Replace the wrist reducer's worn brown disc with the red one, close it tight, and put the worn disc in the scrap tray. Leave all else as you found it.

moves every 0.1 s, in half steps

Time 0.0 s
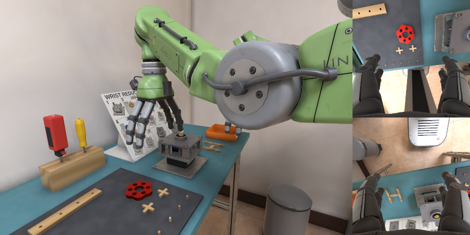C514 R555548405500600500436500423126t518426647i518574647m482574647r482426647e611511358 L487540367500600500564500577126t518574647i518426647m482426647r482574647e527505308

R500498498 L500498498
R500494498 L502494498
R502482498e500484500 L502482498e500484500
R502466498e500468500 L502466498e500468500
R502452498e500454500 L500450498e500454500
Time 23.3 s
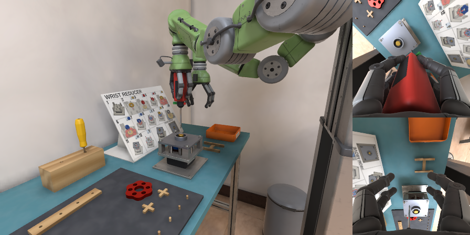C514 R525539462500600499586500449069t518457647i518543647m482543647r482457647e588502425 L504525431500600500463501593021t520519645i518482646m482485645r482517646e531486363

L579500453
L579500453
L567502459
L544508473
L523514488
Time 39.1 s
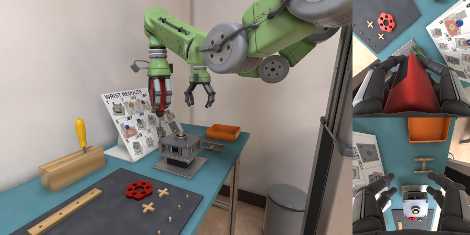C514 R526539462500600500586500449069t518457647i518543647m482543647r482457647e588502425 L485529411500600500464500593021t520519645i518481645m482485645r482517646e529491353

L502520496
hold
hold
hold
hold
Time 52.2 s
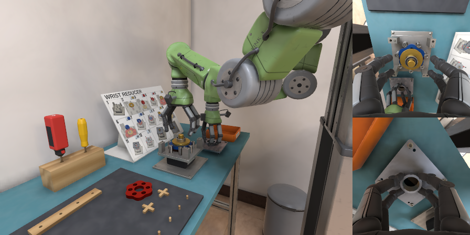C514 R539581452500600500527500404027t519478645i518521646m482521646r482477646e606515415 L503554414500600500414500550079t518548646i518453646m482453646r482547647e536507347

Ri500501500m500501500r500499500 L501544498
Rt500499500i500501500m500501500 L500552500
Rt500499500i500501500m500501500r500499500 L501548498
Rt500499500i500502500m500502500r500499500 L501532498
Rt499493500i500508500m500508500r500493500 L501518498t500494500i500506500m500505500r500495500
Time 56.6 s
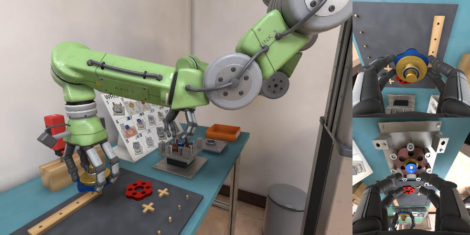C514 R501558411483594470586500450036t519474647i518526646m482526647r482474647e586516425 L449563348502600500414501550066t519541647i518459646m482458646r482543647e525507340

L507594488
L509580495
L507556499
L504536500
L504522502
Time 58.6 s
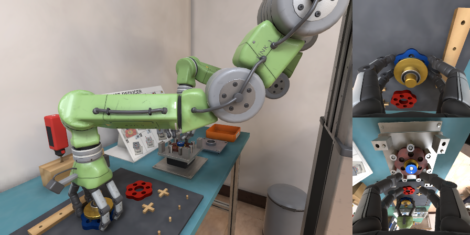C514 R501559411483594470586500450036t519474647i518526646m482526647r482474647e587516425 L450584346500600500414500550067t519541647i518459647m482457646r482543647e526512340

R504530502 Lt500501500i500499500m500499500r500501500
R502526501500502500500 Lt500501500i500499500m500499500r500501500
R502518501t500505500i500495500m500495500r500505500 Lt500501500i500499500m500499500r500501500
R502510501 Lt500502500i500498500m500498500r500502500
Rt500505500m500495500r500505500 Lt500505500i500495500m500495500r500505500
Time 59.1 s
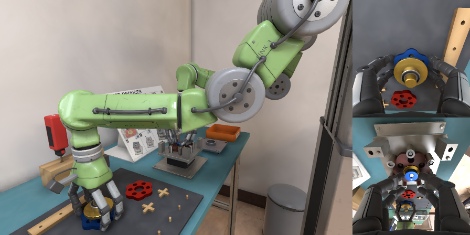C514 R501564412483594470586500449028t519478647i518522646m482522647r482478647e588516424 L450583346500600500414500550073t519545647i518456647m482454647r482546647e526512340

Rt500505500i500495500m500495500r500505500 Li500495500m500496500
Rt500505500i500500501m500495500r500505500 Li500497500m500499500r500501500
Rt500502499i500496499m500497499r500503499
Rt500506497i500488495m500491496r500509496
R503500499t500511495i500480492m500485493r500515493
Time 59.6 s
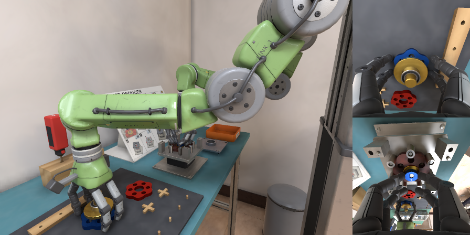C514 R501564412483594470586500449024t519481646i518521646m482516645r482484645e588516424 L450583346500600500414500550080t519548647i518452647m482452647r482549647e526512340

Rt500513495i500480492m500485494r500515494
Rt500514495i500480493r500510496 Lt499500500
Rr500506498
hold
hold
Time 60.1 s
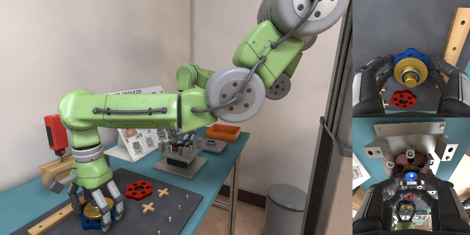C514 R501564412483594470586500449022t519482646i518520646m482506642r482494642e588516424 L450583346500600500414500550080t518548647i518452647m482452647r482548647e526512340

R502484501
R502470501
R501462507
R498464514500502500500
R498472521500516500500
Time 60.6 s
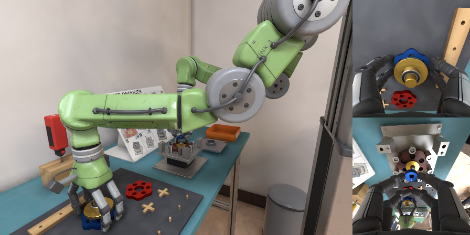C514 R500557414482594471585500447022t519482646i518520646m482506642r482494642e587516425 L450583346500600500414500550080t518548647i518452647m482452647r482548647e526512340

R497484523500532500500
R497494527500544500500
R496498531500548500500
R495500537500550500500
R494498539500550500500
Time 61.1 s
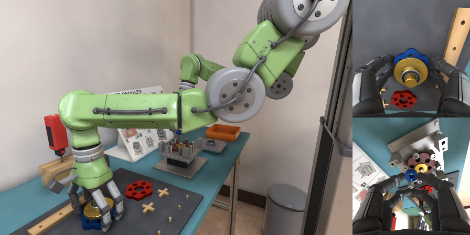C514 R499556421473594479561500421022t519482646i518520646m482506642r482494642e590516424 L450583346500600500414500550080t518548647i518452647m482452647r482548647e526512340

R494500541502550501500
R494500541502550501500 L500496500t500498500i500503500m500503500r500497500
R495500533500544500500 L500480500t500492500i500508500m500509500r500492500
R497500523500536500500 L499458502t500489500i500512500m500512500r500488500
R498506514502522501500 L498428506t500490500i500512500m500512500r500488500
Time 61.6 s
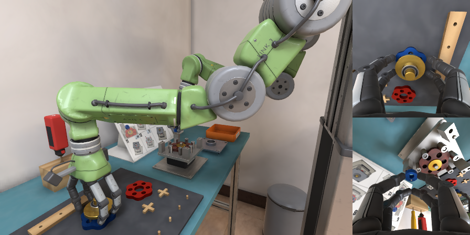C514 R496556430467594491524499403022t519482646i518519646m482506642r482494642e591516424 L450579346500600500414500550066t518541647i518459647m482459647r482541647e526511340

R501512509 L497406507t500489500i500512500m500503500r500488500
R502516505 L501394518t500488500i500512500m500496500r500488500
R501518503t500510496i500485494m500495498r500504498 L512400529t500488500i500512500m500495500r500488500
Rt500503499i500495499m500498500r500502500 L531420550t500488500i500512500r500488500
R503504499t500499500i500501500m500501500r500499500 L549442569t500497499i500505499m500510499r500495499
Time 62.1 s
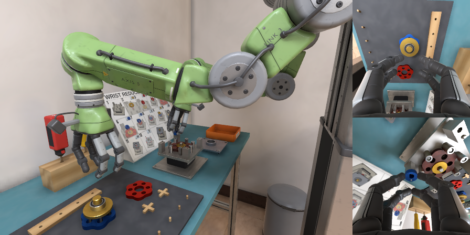C514 R496560432466594493521500402023t519481646i518520646m482507642r482493642e592517424 L453554355499600500414499550027t518521647i518478647m482460647r482522647e527505341

Rt500499500i500501500m500501500r500499500 L564468579t500498500i500502500m500502500r500498500
Rt500499500i500502500m500502500r500498500 L571488582t500497500i500502500m500506500r500497500
Rt500498500i500502500m500502500r500498500 L573498585m500508500
R502496501t500494500i500505500m500509501r500491501 L573500585m500512500
R502478501m500513503r500487503 L573500585m500512500
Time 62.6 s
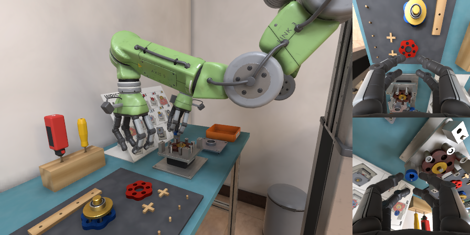C514 R496559432466594493521500402033t519476646i518525647m482513643r482487643e592517424 L471551376499600500414500550021t518518647i518481647m482473646r482519647e536505340

R506460502500498500500t500499500i500501500m500511503r500489503 L573500583t500499500i500502500m500502500r500498500
R517460516503486493500t500496500i500504500m500513503r500487503 L573502583t500494498i500510497m500506498r500490497
R532472533508472486500t500491500i500510500m500515502r500485502 L573500583t500501500i500501500m500505500r500501500
R542484544510460482500t500485500i500515500m500518501r500481501 L574500586i500498501r500503501
R550492552511456479500t500483500i500517500m500519500r500481500 L573500585
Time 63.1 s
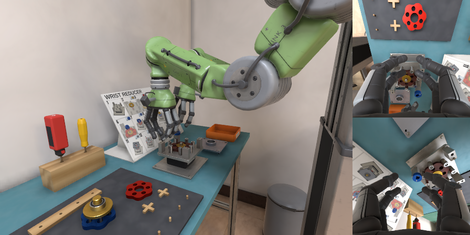C514 R503552439477597492541502409058t519463647i518537647m482535647r482465647e589515424 L489551398499600500414500550019t518518646i518483646m482481646r482517646e538507341

R554496553514454478500t500482500i500518500m500519500r500481500 L570500582
R553498555514452478500t500488500m500514500r500486500 L566500576i500499500
R551498550514456478500r500492500 L555506560
R545498543513462479500 L542514544
R535498530509470484500 L526518526
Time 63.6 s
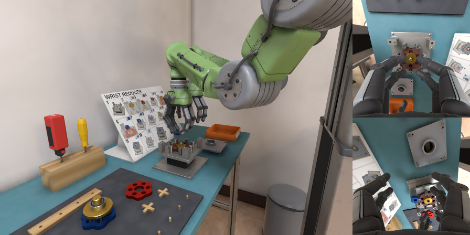C514 R516552452496600498572501431088t519448647i518552647m482552647r482448647e587510425 L502553414500600500414500550021t518519647i518482647m482481646r482518647e536508347

R522498520507480490500 L511518511
R511498509 L504512502
hold
hold
hold
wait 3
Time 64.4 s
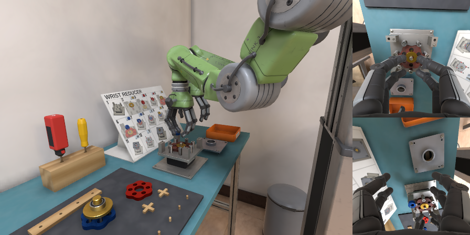C514 R518551454500600500576500435088t519448647i518552647m482552647r482448647e587509425 L503556415500600500414500550021t518519647i518482647m482481646r482518647e536510347

L501514498
L501530498
L503540499
L503540499
L501532498500500500500
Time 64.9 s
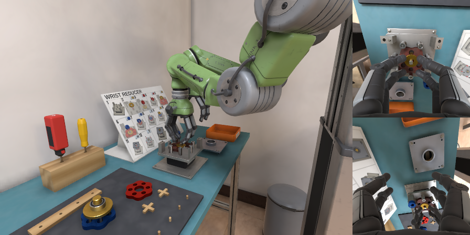C514 R518551454500600500576500435088t519448647i518552647m482552647r482448647e587509425 L503563415500600500414500550021t518519647i518482647m482481646r482518647e536512347

L501522498t500497500i500503500m500502500r500496500
L501510498t500495500i500505500m500505500r500494500
L503504499i500505500
Lt500495500i500505500m500505500r500494500
L501500498t500495500i500505500m500505500r500494500
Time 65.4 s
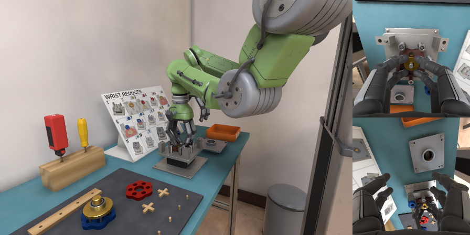C514 R518551454500600500576500435088t519448647i518552647m482552647r482448647e587509425 L503566415500600500414501550012t518514647i518486647m482486646r482513647e536512347

Lt500495500i500506500m500505500r500494500
Lt500495500i500501499m500502500r500499499
Lt500498499i500506498m500504499r500494498
Lt500495497i500511495m500509496r500489495
Lt500492496i500516494m500514494r500484493
Lt500491496i500516493r500483493
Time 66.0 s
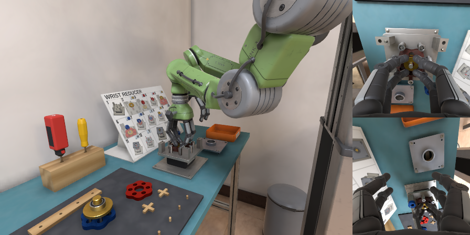C514 R518551454500600500576500435088t519448647i518552647m482552647r482448647e587509425 L503566415500600500414500550007t519510647i518487647m482488647r482511648e536512346

Lm500514494
hold
hold
L503484499
L501468498
L499456497
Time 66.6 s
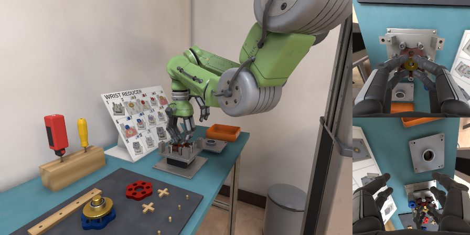C514 R518552454500600500576500435088t519448647i518552647m482552647r482448647e587509425 L503562415500600500414500550006t519509646i518487647m482488647r482511648e536512347

R500498496500498500500 L498454495
R494500478500496500500 L490460487500502500500
R486500457500494500500 L478470475500510500500
R473498430500492500500 L460484457500526500500
R465498409500490500500 L443492441500542500500
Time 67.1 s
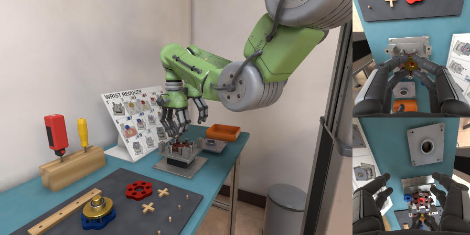C514 R514551444500600500579500439088t519448647i518552647m482552647r482448647e586509425 L496555409500600501421500561006t519509646i518487647m482488647r482511648e536509345

R460500399500488500500 L430498429500550500500
R460500399500488500500 L426500423499550502500
R463498402497488501500 L423500420499550502500
R467500410497490501500 L425500420497550501500
R475506426497492501500 L436502431499552502500
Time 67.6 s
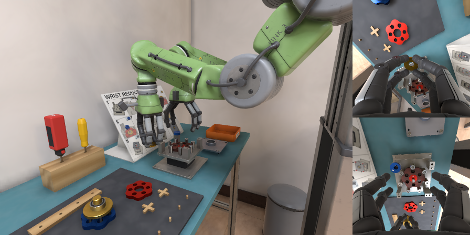C514 R505552421500600501585500447088t519448647i518552647m482552647r482448647e579510424 L479555391501600500451500587006t519509646i518487647m482488647r482511648e536506342

R480512446497492501500 L446506442499552502500
R490518467 L456520445499544502500
R497518486 L465536444499530502500
L481562448499516502500
R502502501 L497578460
